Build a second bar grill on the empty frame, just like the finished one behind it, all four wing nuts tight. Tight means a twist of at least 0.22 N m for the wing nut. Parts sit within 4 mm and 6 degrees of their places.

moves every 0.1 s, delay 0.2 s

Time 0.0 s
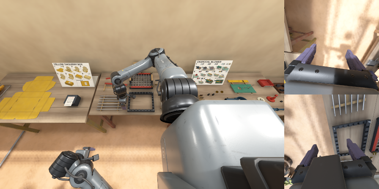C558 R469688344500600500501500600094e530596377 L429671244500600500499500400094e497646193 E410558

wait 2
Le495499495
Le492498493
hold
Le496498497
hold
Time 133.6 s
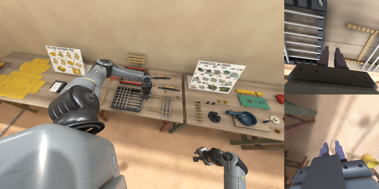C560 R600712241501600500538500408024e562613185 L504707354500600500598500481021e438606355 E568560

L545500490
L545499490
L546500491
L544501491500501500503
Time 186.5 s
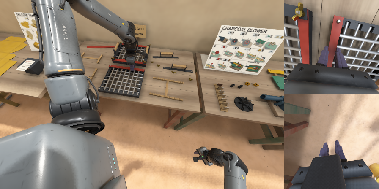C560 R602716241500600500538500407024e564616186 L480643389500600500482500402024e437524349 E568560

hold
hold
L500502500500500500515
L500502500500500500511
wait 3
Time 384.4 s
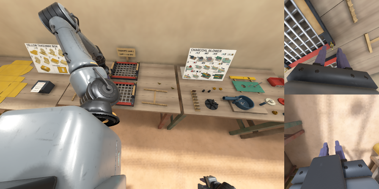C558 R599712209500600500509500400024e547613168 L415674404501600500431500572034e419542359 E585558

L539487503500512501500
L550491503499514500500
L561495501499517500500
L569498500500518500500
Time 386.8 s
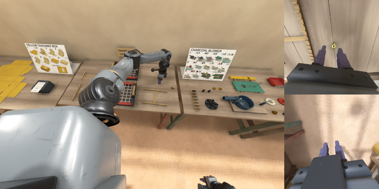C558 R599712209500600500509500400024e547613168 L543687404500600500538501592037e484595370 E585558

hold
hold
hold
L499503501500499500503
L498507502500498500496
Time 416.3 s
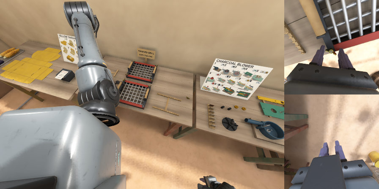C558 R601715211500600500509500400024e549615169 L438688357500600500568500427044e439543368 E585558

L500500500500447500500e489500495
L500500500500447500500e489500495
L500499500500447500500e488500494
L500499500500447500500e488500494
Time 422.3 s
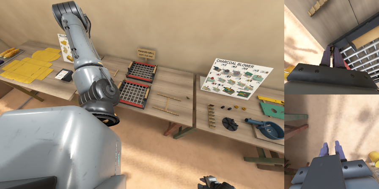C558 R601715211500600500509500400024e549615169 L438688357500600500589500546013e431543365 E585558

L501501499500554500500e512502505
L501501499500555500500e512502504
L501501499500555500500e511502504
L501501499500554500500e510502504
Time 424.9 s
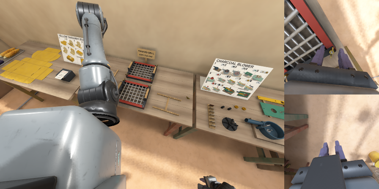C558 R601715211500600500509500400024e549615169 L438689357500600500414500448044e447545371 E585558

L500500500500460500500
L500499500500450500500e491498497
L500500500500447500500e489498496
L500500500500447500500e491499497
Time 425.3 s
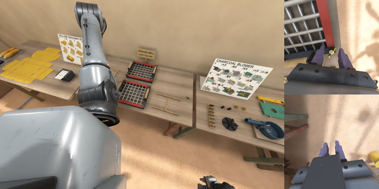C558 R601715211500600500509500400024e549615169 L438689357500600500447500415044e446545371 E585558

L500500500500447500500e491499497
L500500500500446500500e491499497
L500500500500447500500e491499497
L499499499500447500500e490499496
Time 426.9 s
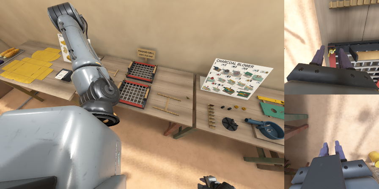C558 R601715211500600500509500400024e549615169 L438688357500600501544500590044e427544363 E585558

L500500500500447499500e486503492
L500500500499447500500e485504491
L500499500499447500500e485504491
L501500500500447500500e485504491
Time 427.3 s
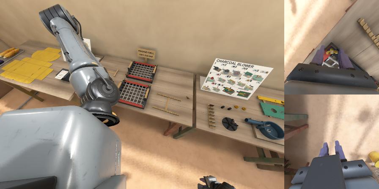C558 R601715211500600500509500400024e549615169 L438688357500600501465500594044e421545360 E585558

L500500500500447500500e485505490
L500500500500447500500e485505490
L499499500500447500500e484506489
L500500500500454500500
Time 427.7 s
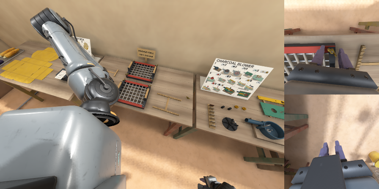C558 R601715211500600500509500400024e549615169 L438688357500600500408500539044e414547356 E585558

L500500500500468500500
L500500500500478500500
L500500500500480500500
L500500501500481500500e489506491
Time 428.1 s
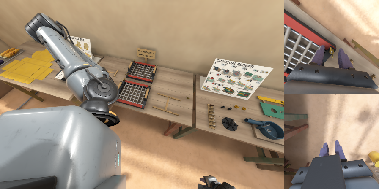C558 R601715211500600500509500400024e549615169 L438688357500600500402500480044e408549352 E585558

L500500501500483500500e473518476
L500500500500490500500e475518478
hold
L500500500500500500500
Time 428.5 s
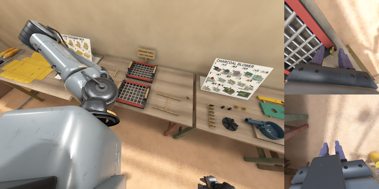C558 R599710208500600500509500400024e547611166 L437684355500600500411500455044e400549345 E585558

L501500501500500500460
L500500500500500500460
L500500499500500500460
hold
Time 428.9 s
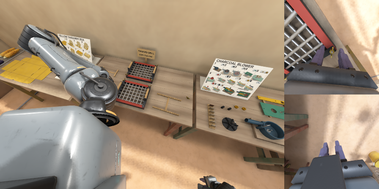C558 R601715211500600500509500400024e549615169 L438688357500600500411500454044e399555344 E585558

hold
L500500500500500500467
hold
hold
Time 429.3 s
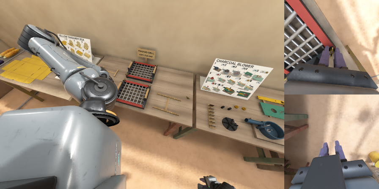C558 R601715211500600500509500400024e549615169 L438688357500600500411500454014e399555344 E585558

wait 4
L500500501500523500500e516487515
L500500501500546500500e531478527
L500500501500554500500e533481526
L500500500500554500500
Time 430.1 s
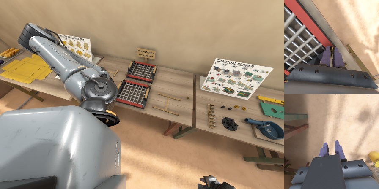C558 R601715211500600500509500400024e549615169 L438688357500600500409500457013e402553347 E585558

L501500500500555500500
L501500500500555500500
L501500500500554500500e516495510
L501500500500554501500e514496509
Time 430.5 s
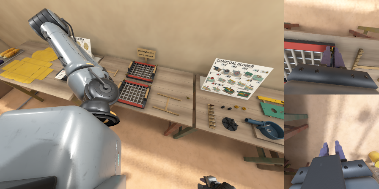C558 R601715211500600500509500400024e549615169 L438688356500600500411500546013e414547356 E585558

L502500500501555500500
L502499500500555500500
L502499500500555500500
L502499499500555500500e513498507
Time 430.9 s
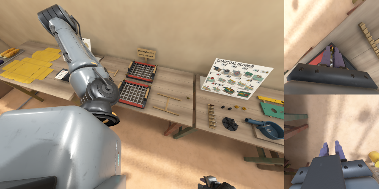C558 R601715211500600500509500400024e549615169 L438688357500600500474500597013e421545360 E585558

L502499499500554500500e511498505
L502499499500554500500e513498506
L502499499500555500500e513498506
L502499498500555500500e513499506
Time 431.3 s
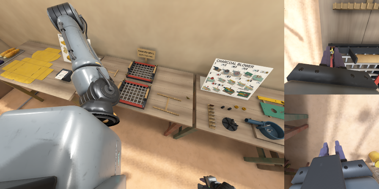C558 R601715211500600500509500400024e549615169 L438689357500600500545500589013e427544363 E585558

L501499498499554500500e512499505
L501499498499555500500e512499504
L501499498499555500500e512499504
L501499498500554500500e511500504
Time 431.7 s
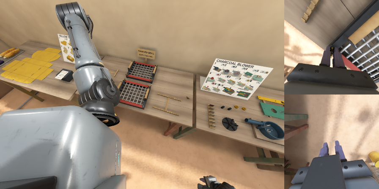C558 R601715211500600500509500400024e549615169 L438689357500600501599500517013e433544366 E585558

L501500498500554500500e511500504
L501500498499555500500e511500504
L500500498499555501500e510500504
L500500499500554501500e509500503
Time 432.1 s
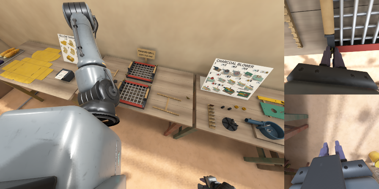C558 R601715211500600500509500400024e549615169 L438689357500600501579500439013e438544368 E585558

L500500499500554500500e509501503
L500500499500555500500e509501503
L500500499500555500500e509501503
L500500500500555501500e508501502
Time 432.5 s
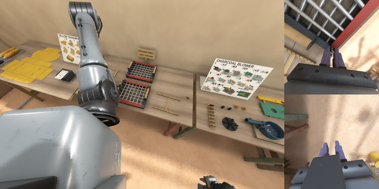C558 R601715211500600500509500400024e549615169 L438688357500600501508501400013e442544370 E585558

L500500500500554501500
L500499500500551500500
L501499500500532500500
hold
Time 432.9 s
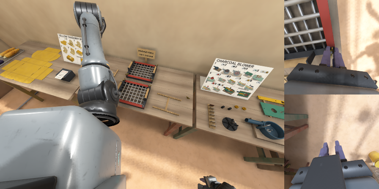C558 R601715211500600500509500400024e549615169 L438688357500600501439500420013e446544371 E585558

L501499500
hold
L501499500500500500531
hold
hold
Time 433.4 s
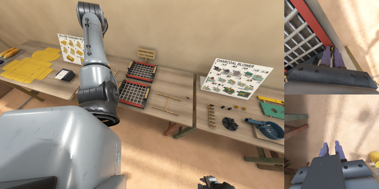C558 R601715211500600500509500400024e549615169 L438688357500600501414500449013e448545371 E585558

hold
hold
hold
L499500500500499500500
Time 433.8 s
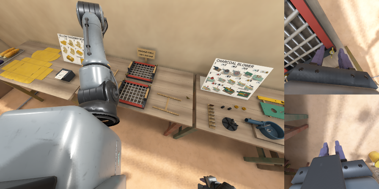C558 R601715211500600500509500400024e549615169 L439688357500600501414500449044e448545371 E585558

L499500500500492500500
L500501500500483500500
L500501500500469500500e493499499
L500500500500457500500e491498498
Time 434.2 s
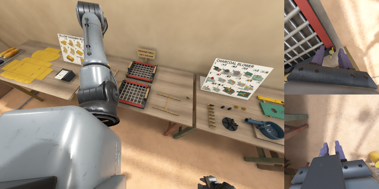C558 R601715211500600500509500400024e549615169 L438688357500600501419500442044e448545371 E585558

L500499500500452500500e492498497
L500500500500451500500e493499497
L500500500500451499500e492499497
L500500500500451499500e492499497
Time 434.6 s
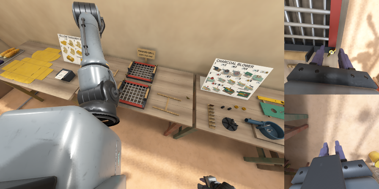C558 R601715211500600500509500400024e549615169 L439689357500600500470500405044e444544370 E585558

L500500500500451500500e492499497
L500500500500451500500e491499497
L500500501500451500500e491499497
L500500501500451500500e491499497
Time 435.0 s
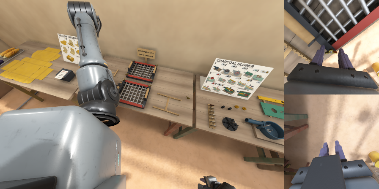C558 R599710208500600500509500400024e547611166 L437684355500600500534500406044e440539367 E585558

L500500500500451500500e491499497
L500500500500451500500e490499496
L500500500500451500500e490499496
L500500500500451500500e490499496
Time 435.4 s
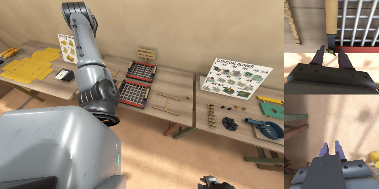C558 R601715211500600500509500400024e549615169 L438688357500600500593500463044e437544368 E585558

L500500500500450500500e489500496
L500500500500454500500e489500496
L500500500500472500500
L500500500500490500500
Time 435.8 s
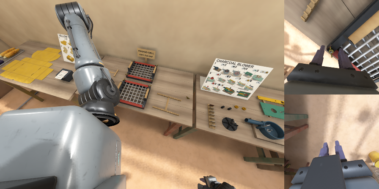C558 R601715211500600500509500400024e549615169 L438689357500600500593500536044e432544366 E585558

hold
L500500500500501500460
L500500500500501500460
L500500500500500500460
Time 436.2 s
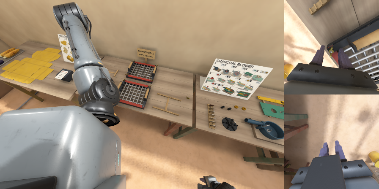C558 R601715211500600500509500400024e549615169 L438689357500600500586500551044e430544365 E585558

hold
hold
L500500500500500500464
hold
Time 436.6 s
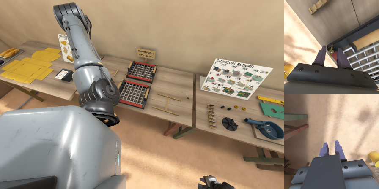C558 R601715211500600500509500400024e549615169 L438689357500600500586500551029e431544365 E585558

hold
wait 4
L501500500500507500500
L501500500500514500500
L501500500500516500500
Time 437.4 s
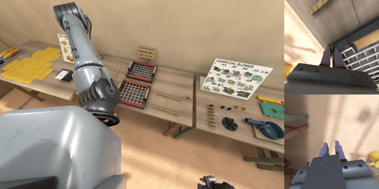C558 R601715211500600500509500400024e549615169 L438689357500600500586500551013e431544365 E585558

L501500500500516499500
L501500500500516499500
L501500500500516500500
L501500500500516500500
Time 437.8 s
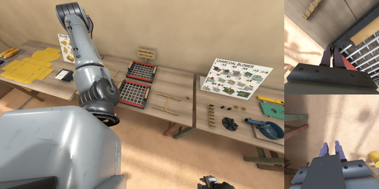C558 R601715211500600500509500400024e549615169 L438689357500600500595500531013e433544366 E585558

L501500500500516500500
L501500501500516500500e501500500
L501500501500516500500
L501500501500516499500
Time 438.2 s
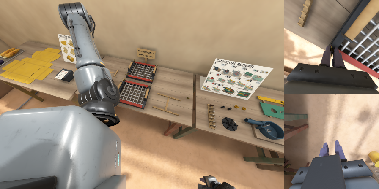C558 R601715211500600500509500400024e549615169 L438689357500600500600500507013e435544367 E585558

L501500501500516499500
L501500501500516500500
L501500501500517500500
L501500501500517500500
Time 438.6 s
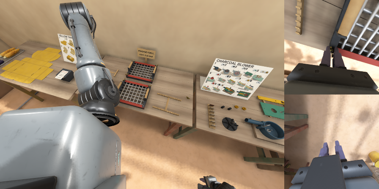C558 R601715211500600500509500400024e549615169 L438689357500600500599500483013e436544367 E585558

L501500501500515499500
L501500500500512499500
L501499500500508500500
L502499500500506500500
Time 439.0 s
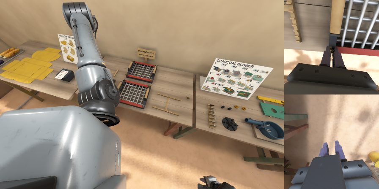C558 R601715211500600500509500400024e549615169 L438689357500600500592500460013e437544368 E585558

L502499501500506499500
L502499501500506499500
L502499500500506499500
L502499500500506499500e497499499
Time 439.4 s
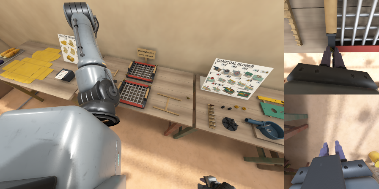C558 R601715211500600500509500400024e549615169 L438689357499600500587501451013e438544368 E585558

L502499500500506499500
L502499500500506499500
L502499500500506499500
L501500500500499500500
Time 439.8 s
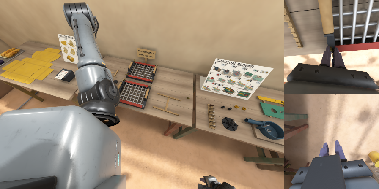C558 R601715211500600500509500400024e549615169 L438689357499600500584500445013e438544368 E585558

hold
hold
hold
hold
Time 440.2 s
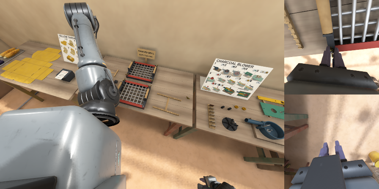C558 R601715211500600500509500400024e549615169 L438689357499600500582501443013e438544368 E585558

L501500500500501500500
L501500500500503500500
L501500500500504499500
L501500500500504499500
L501500500500504500500
L501500500500504500500
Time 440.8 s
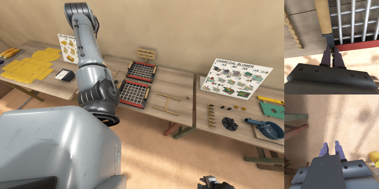C558 R601715211500600500509500400024e549615169 L438689357499600500580501441013e438544368 E585558

L501500500500504499500
hold
hold
hold
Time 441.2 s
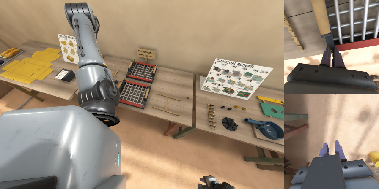C558 R601715211500600500509500400024e549615169 L438689357499600500578501438013e439544369 E585558

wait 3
L501500500500503500500
L501500500500504500500
L501499500500505499500
L501499500500506499500
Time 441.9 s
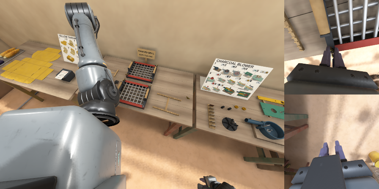C558 R601715211500600500509500400024e549615169 L438689357499600500577501436013e439544369 E585558

hold
hold
L501499500500502500521
hold
